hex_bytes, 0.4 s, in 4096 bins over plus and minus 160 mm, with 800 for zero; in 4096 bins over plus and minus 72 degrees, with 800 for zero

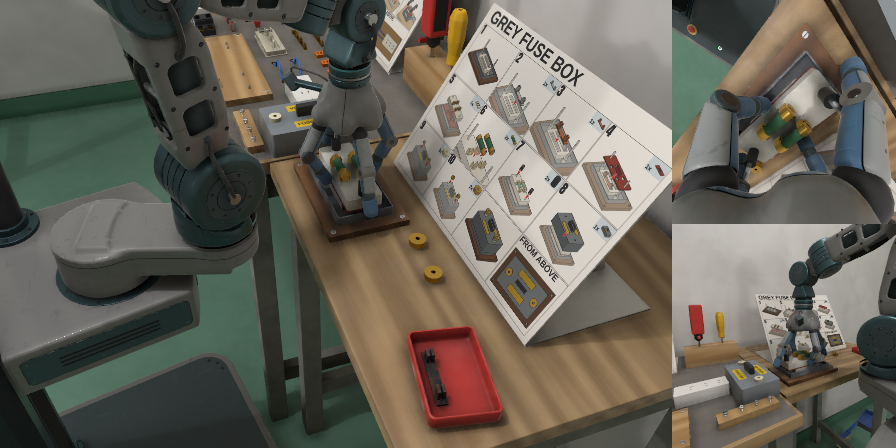R 19 584 804, 0 100 0, 95 0 32, 55, tips 0 -36 157, 99 0 155, 0 38 157, -98 0 156. Base. Camera 633, 0 65 76, 100 0 0

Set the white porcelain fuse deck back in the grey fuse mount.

8017FA74780080080090C8007B68018F68007628008398026DA80073C800800800
